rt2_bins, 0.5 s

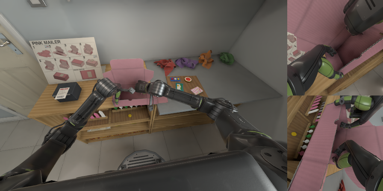R 530 -65 41, 59 -22 -78, 38 93 2, 0, tips 14 44 121, 20 57 124, 6 54 122, -10 43 56, -22 42 51. L 483 98 59, 2 14 -99, -99 14 0, 73, tips 16 -2 125, 23 -91 126, 7 -89 125, -10 -40 63, -21 -39 57. Base. Head -8 52. Camera 93 -12 542, 61 -9 -79, -14 -99 0

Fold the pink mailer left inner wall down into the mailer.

0 128 128 128 128 128 128 255 128 128 128 128 128 128 128 128 128 128 128 128 128 128 128 126 133 128 128 135 131 64 128 128 128 128 128 128 128 128 128 128 128 129 128 128 128 128 128 128 128 128
